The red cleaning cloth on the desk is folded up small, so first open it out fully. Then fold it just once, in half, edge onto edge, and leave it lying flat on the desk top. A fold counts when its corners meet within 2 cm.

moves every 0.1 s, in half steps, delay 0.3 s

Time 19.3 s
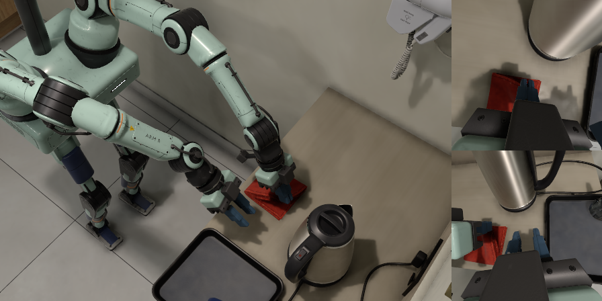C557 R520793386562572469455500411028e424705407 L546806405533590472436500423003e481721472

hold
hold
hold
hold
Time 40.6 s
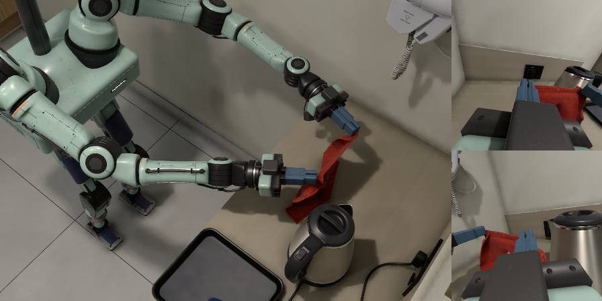C557 R560771402598485485485500401003e428775419 L587769435558503418418499442003e497762532

R444592529501512518500e452526461 L442594567514496508500
R435596534503512520500e450520456 L434598572514494508500
R431596538503514520500e455512458 L431596575514494508500
R429594537501514518500e462506462 L431590572
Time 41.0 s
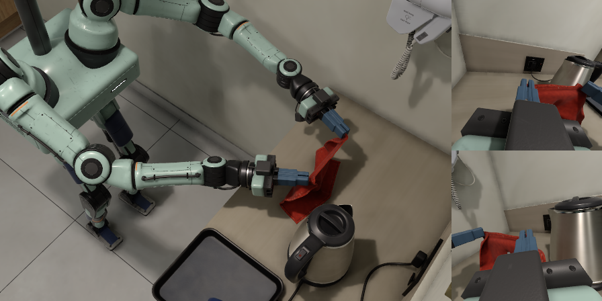C557 R556778406598487483483501401003e423779416 L582778439557508418418499442003e495765538

R427588537501516516500e469504469 L434584572506492503500
R427584537501516513500e476502476 L435578571503492500500
R425576538501516510500e483498480 L437572570500490497500
R427570537500516508500e491492483 L439564567500490497500
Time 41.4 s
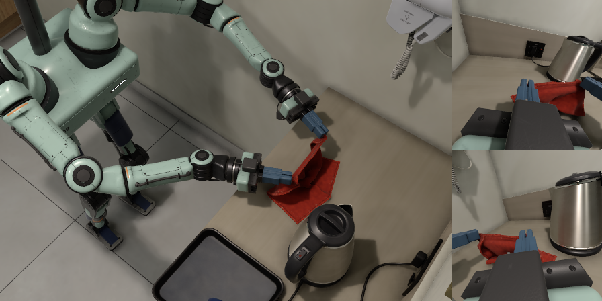C557 R547791414598496479479501402003e417782410 L571792448558515420419499442003e490768551

R429562534500516508500e500486486 L444558562500490497500
R439552527500516508500e504484490 L455546554500492497500
R452540517e506488494 L468534544500492497500
R466526506e504492496 L482522533
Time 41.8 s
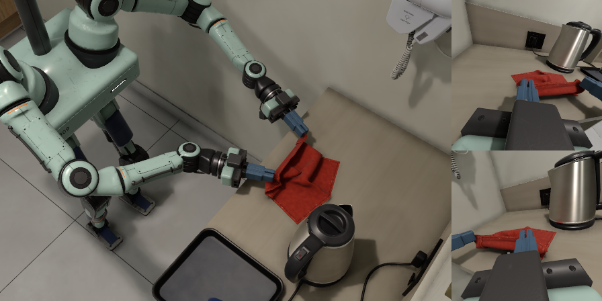C557 R536802422597500474474502403003e414782407 L560803457559515421420499440003e479778560

hold
R489510489
hold
hold
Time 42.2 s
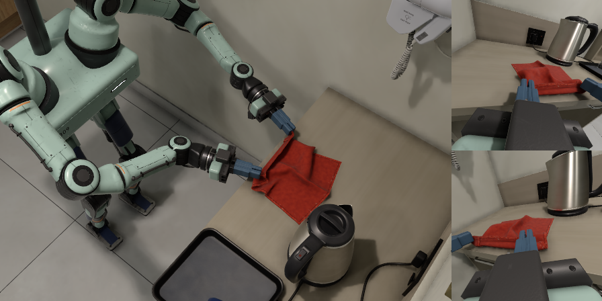C557 R529808427595503470470502405003e415780406 L553808462561513422421499438003e470785565

R494506486497506503500
hold
R497496483e506486494 L511494511
R500480480e513468487 L514478508
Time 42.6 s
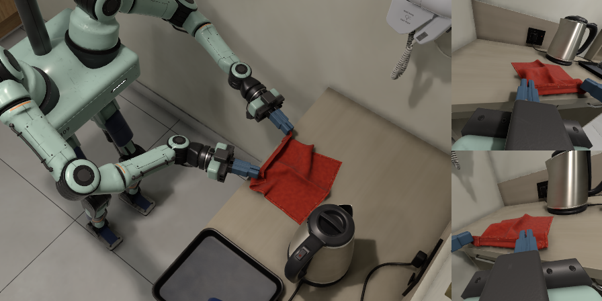C557 R528808428595503470470502405003e415779406 L552808463561513422421499438003e469786565

R508450475e518448479 L520448503
R518418467 L528418497
R525392460 L538392490
R532378456 L545378483
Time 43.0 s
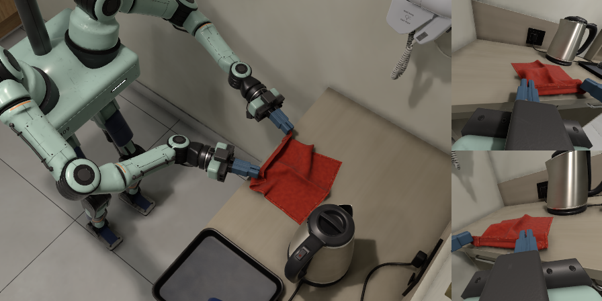C557 R529808428595503470469502405003e416778405 L552808463561513422421499438003e470785565

R534376455e515420470 L549372479
R535378453e513422476 L552372476
R537378455497502506500e511420477 L556372474504496501500
R537380455499500507500 L561372473506496503500
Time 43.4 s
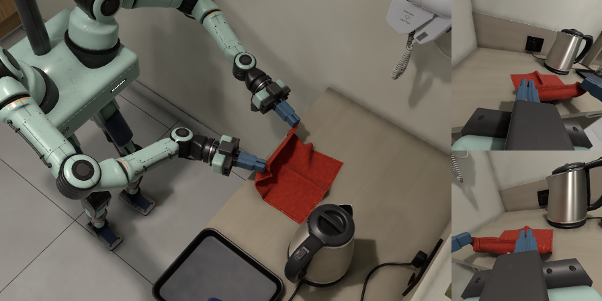C557 R532796425595503470469502405003e419767401 L555796460561513422421499438003e479772567

R539378457499498507500 L566370473507496501500
R539378460499496507500 L571370471507496501500
R541386459500496508500e508410494 L576376469507496501500
R544394459500496508500 L580384467507496504500
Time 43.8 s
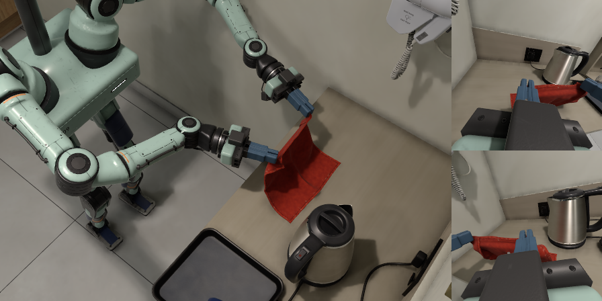C557 R538777420595504470470501405003e421756398 L562777455561514422421499439003e489752563

R545414455500496508500 L583404464
R551434452499496507500 L588422460506496503500
R562458438499498501500 L595446450500492497500
R577480425497500494500 L606468442491488489500
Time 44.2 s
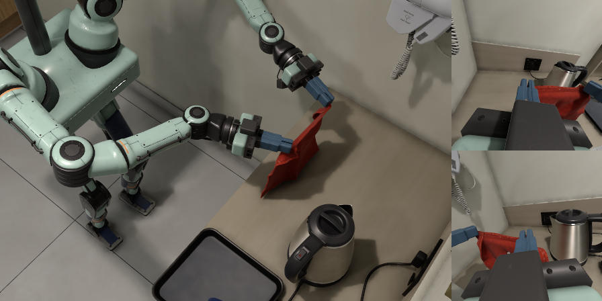C557 R545756416596507474474501403003e423742397 L572756448560517422420499439003e495731554

R582496418496502490500 L604488440484486485500
R577506419496502490500 L596502446482486482500
R569508425496504490500 L587508454483486483500
R558512433496504490500 L575514464484486485500
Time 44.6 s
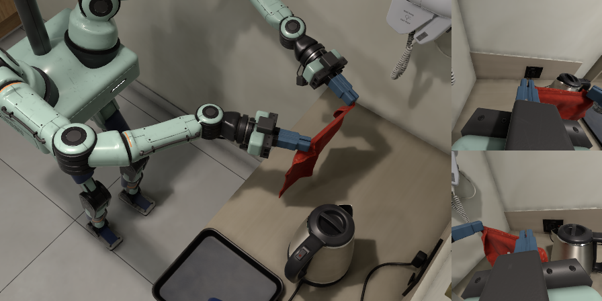C557 R555747409597507478478501402003e426736401 L584745439560517422421499439003e499724540

R542520446496504493500 L558522476487486487500
R525528457497504494500 L542530489490486490500
R507560473497506500500 L524554504
R490594487500506506500 L507584518501490499500
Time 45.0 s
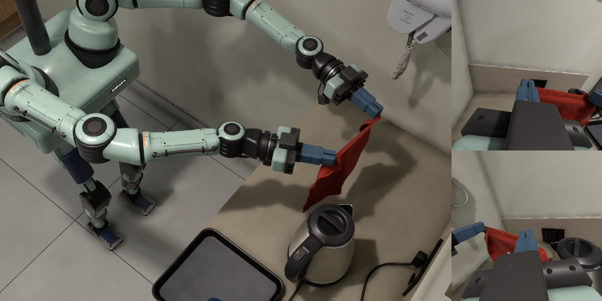C557 R567747400598500479479501402003e435742412 L597745430564504423423499436003e501740522

R476626499500506511500e476570476 L490614530506492503500
R465640507501504513500e463576461 L479632538509494506500
R453636516500506511500 L466632548509496506500
R445626521500506508500 L455624557510500507500
